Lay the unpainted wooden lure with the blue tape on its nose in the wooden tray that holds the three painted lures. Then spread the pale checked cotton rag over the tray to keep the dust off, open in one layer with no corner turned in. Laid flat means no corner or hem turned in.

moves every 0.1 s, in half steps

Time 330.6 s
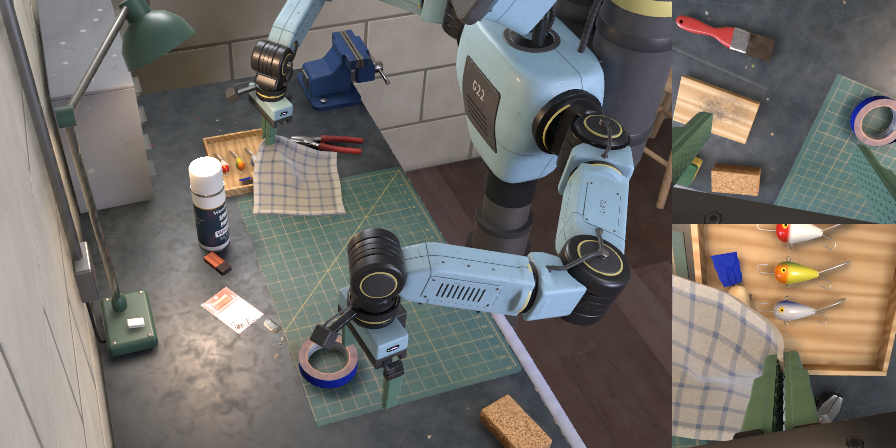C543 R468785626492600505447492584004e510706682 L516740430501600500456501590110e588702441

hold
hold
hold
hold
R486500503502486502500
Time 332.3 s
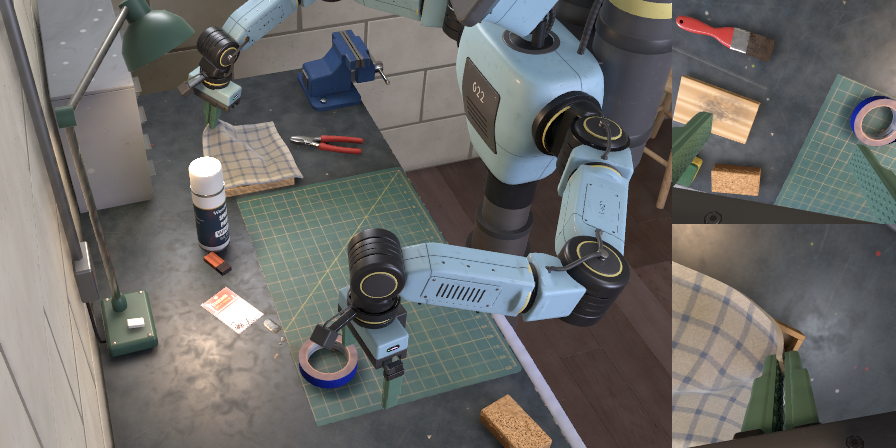C543 R435784639484598510417481552004e503707672 L516740430501600500456501590110e588703441

R486544509500498500500
R490542507
R494536504
R498522500
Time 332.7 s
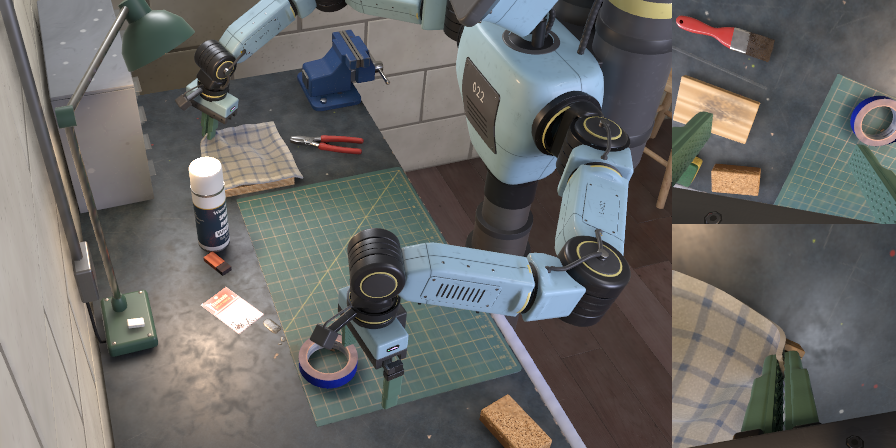C543 R433793641484598510416481551004e502712669 L516740430501600500456501590110e588703441

hold
hold
hold
hold
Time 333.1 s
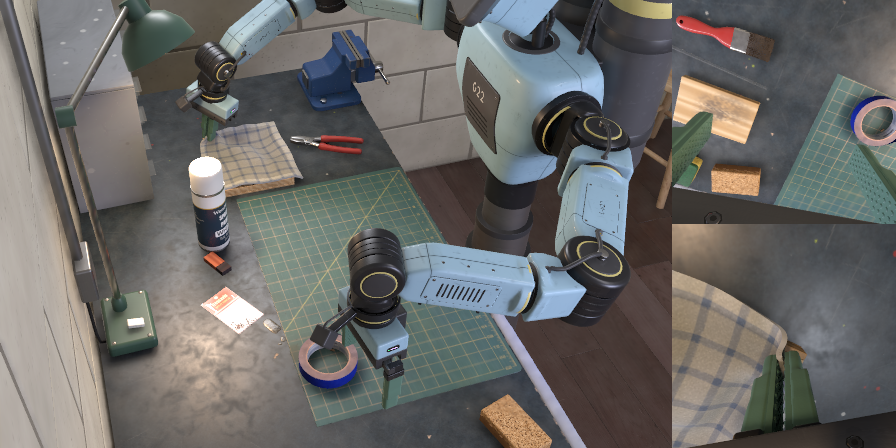C543 R433794641483598510416481551004e502713669 L516740430501600500456501590110e588703441

hold
hold
hold
hold
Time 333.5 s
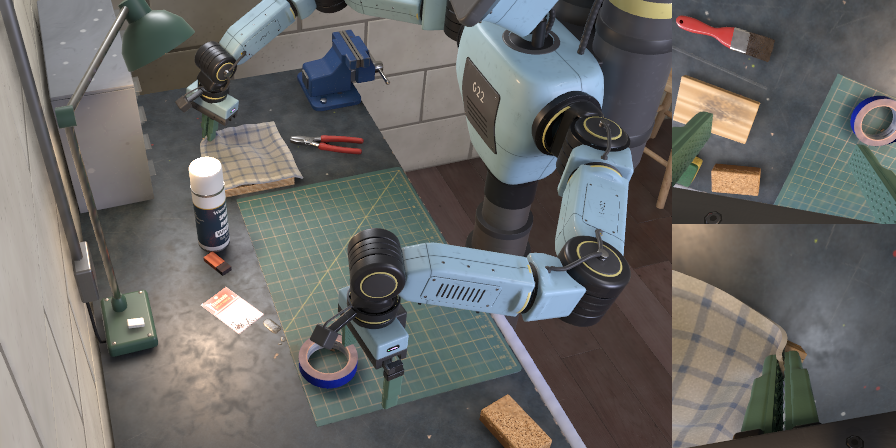C543 R433794641484598510416481551004e502712669 L516740430501600500456501590110e588703441

hold
hold
hold
hold
hold
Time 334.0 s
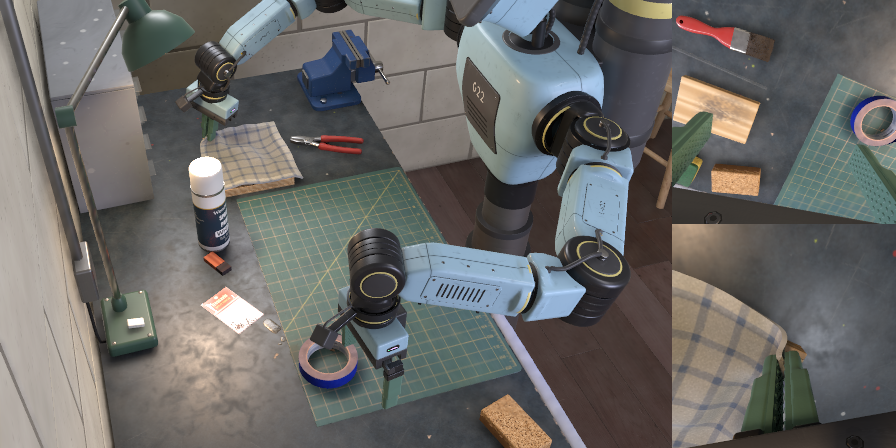C543 R433794641484598510416481551004e502712669 L516740430501600500456501590110e588703441

hold
hold
hold
hold
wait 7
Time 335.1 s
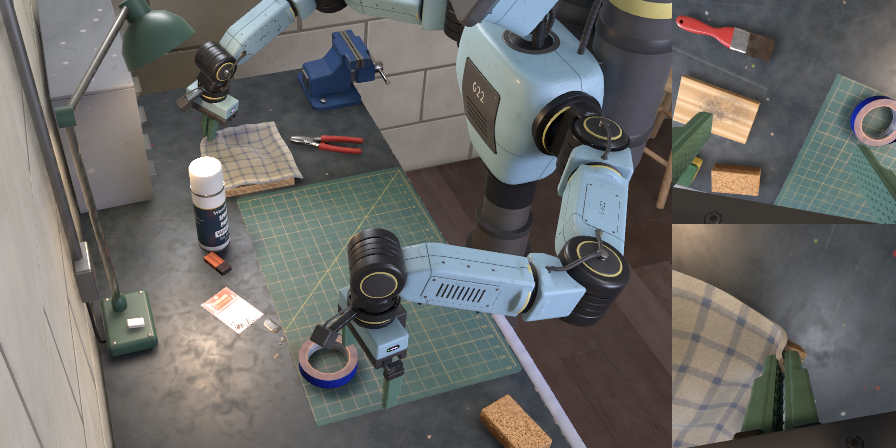C543 R433794641484598510416481551004e502712669 L516740430501600500456501590110e588703441

hold
hold
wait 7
R500500500500500500528
hold
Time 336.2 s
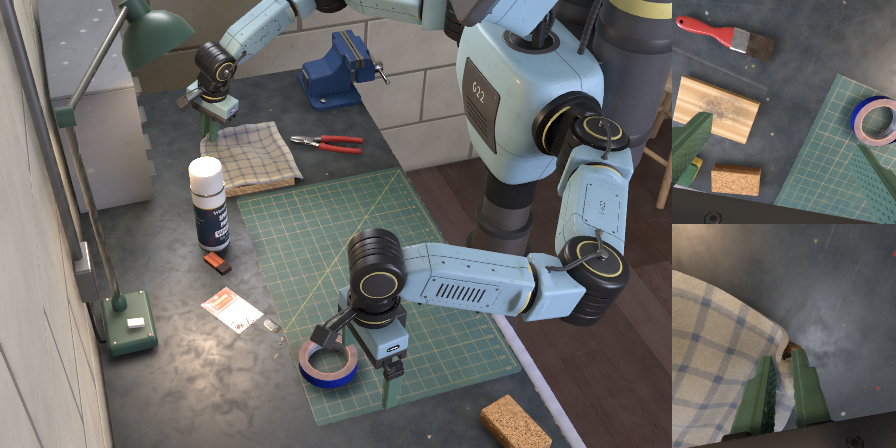C543 R433794641484598510416481551014e502712669 L516740430501600500456501590110e588703441

hold
hold
hold
R500482500
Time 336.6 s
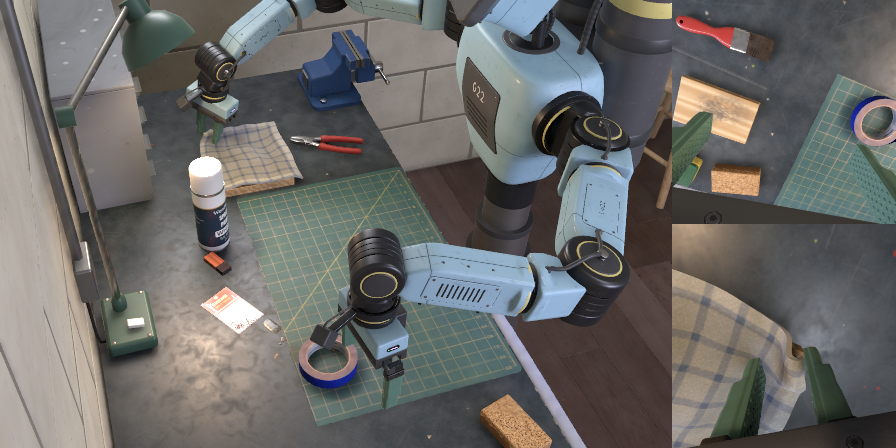C543 R433794641484598510416481551032e502712669 L516740430501600500456501590110e588703441

R500452500e503470510
R504422506500500498500
R513406513498500496500
R527408527496500492500
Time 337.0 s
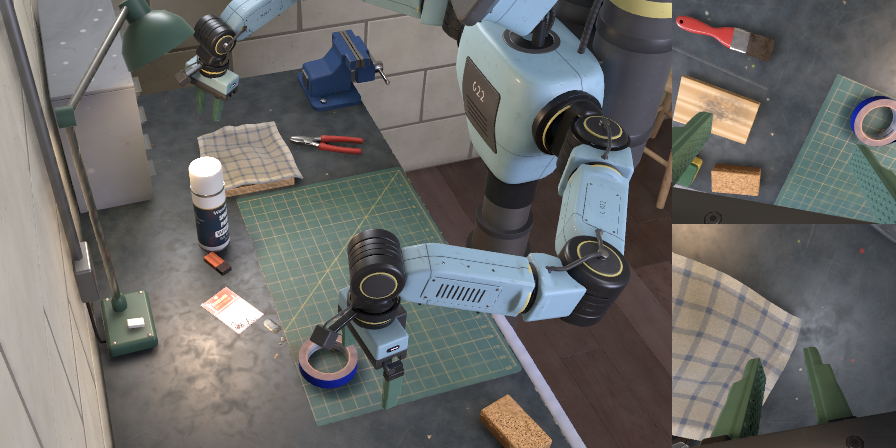C543 R435777643485599509416483551032e504705673 L516740430501600500456501590110e588702441

R540416542493500488500
R551426553493500486500
R557434557491500484500
R553446553491500484500
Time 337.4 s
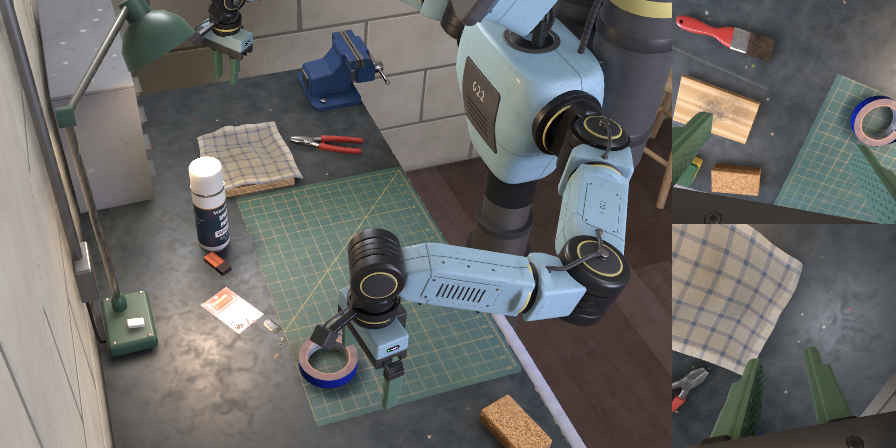C543 R446761654495600502415495552032e513700685 L516740430501600500456501590110e588702441

R540460542493500486500
R525476525
R511492509500500496500
R502500502
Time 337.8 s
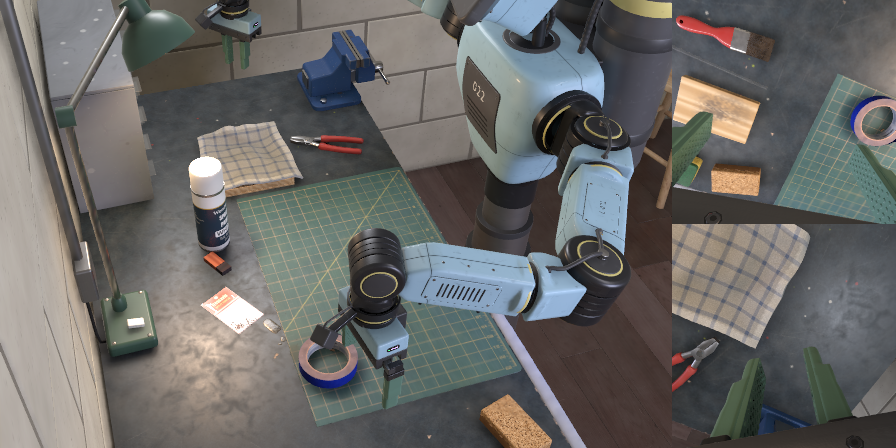C543 R451756658500600500415500552032e518700690 L516740430501600500456501590110e588702441

hold
hold
hold
hold
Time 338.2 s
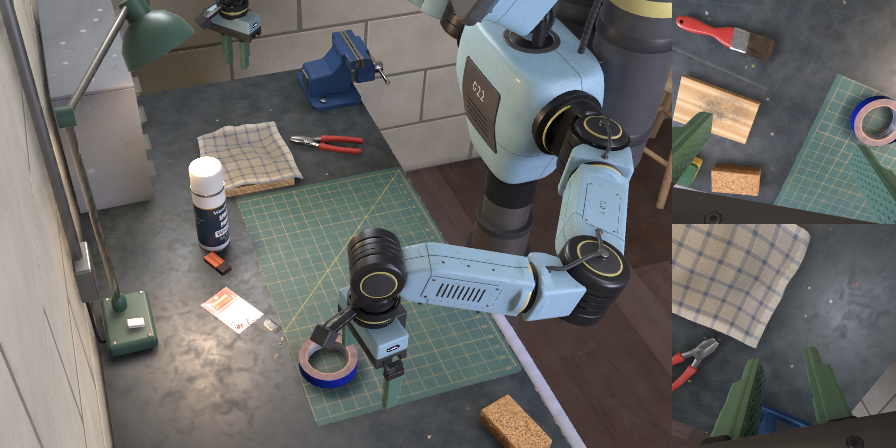C543 R451756658500600500415500552032e518700690 L516740430501600500456501590110e588702441

hold
hold
hold
hold
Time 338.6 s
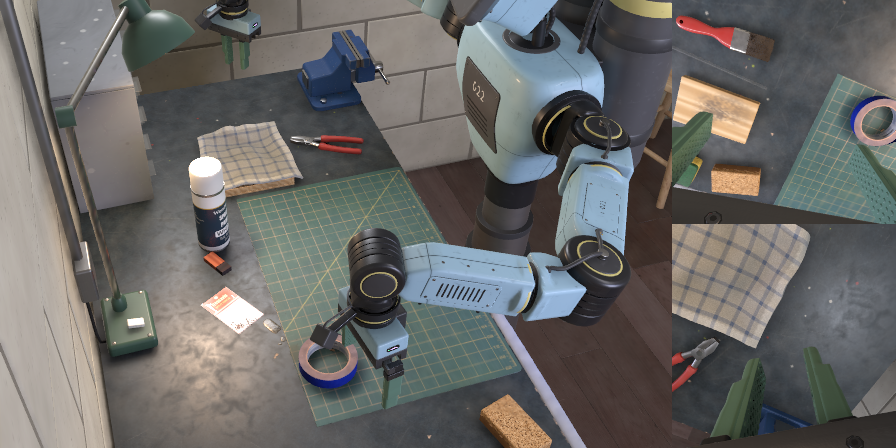C543 R451756658500600500415500552032e518700690 L516740430501600500456501590110e588702441

hold
hold
hold
hold
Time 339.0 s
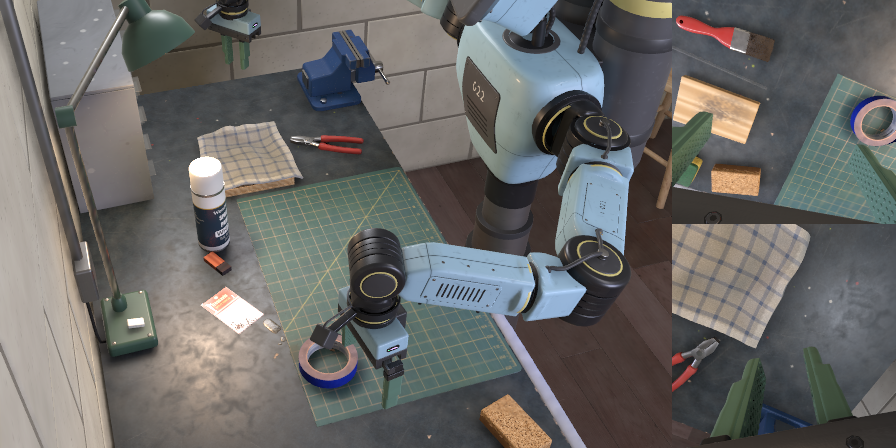C543 R451756658500600500415500552032e518700690 L516740430501600500456501590110e588702441

hold
hold
hold
hold
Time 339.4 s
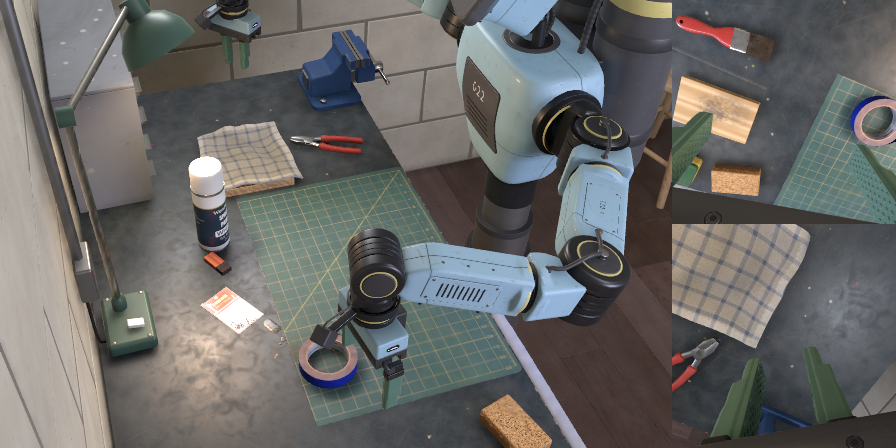C543 R451756658500600500415500552032e518700690 L516740430501600500456501590110e588702441

hold
hold
hold
hold
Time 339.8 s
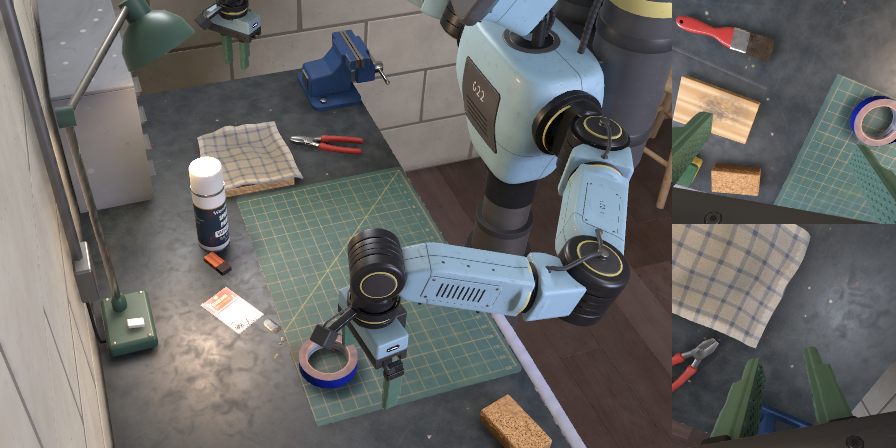C543 R451756658500600500415500552032e518700690 L516740430501600500456501590110e588702441

hold
hold
hold
hold
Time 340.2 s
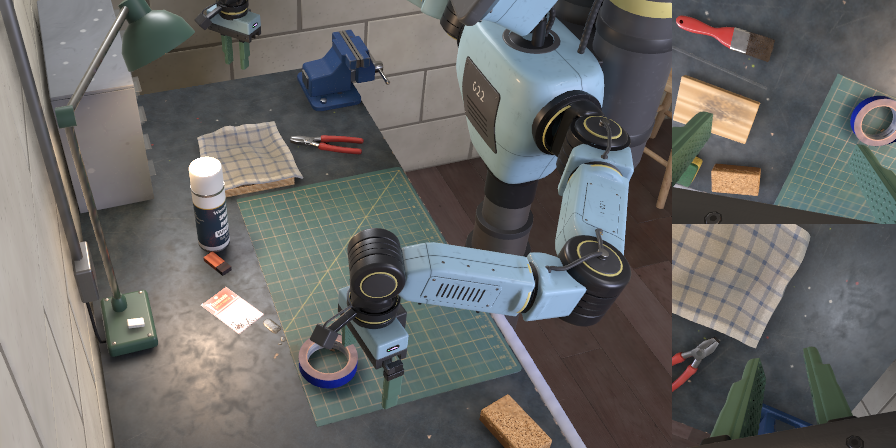C543 R451756658500600500415500552032e518700690 L516740430501600500456501590110e588702441

hold
hold
hold
hold
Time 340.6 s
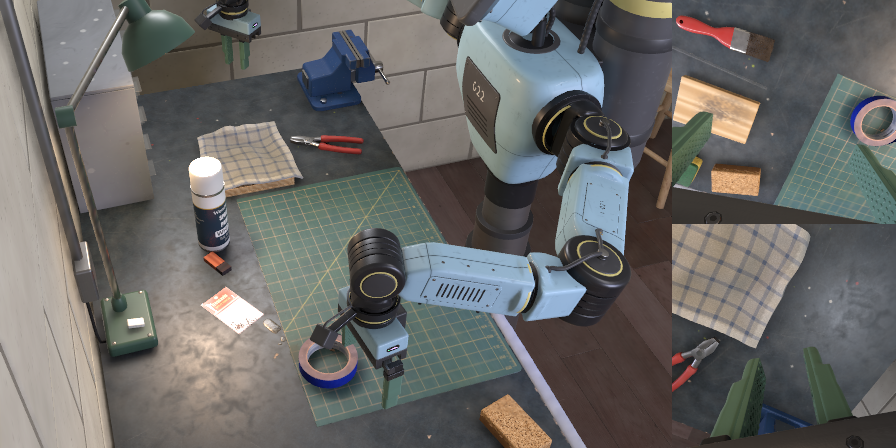C543 R451756658500600500415500552032e518700690 L516740430501600500456501590110e588702441

hold
hold
hold
hold
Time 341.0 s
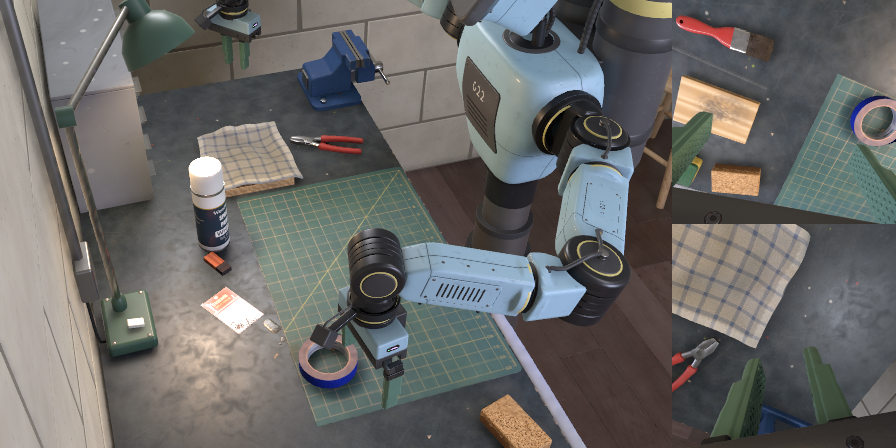C543 R451756658500600500415500552032e518700690 L516740430501600500456501590110e588702441

done
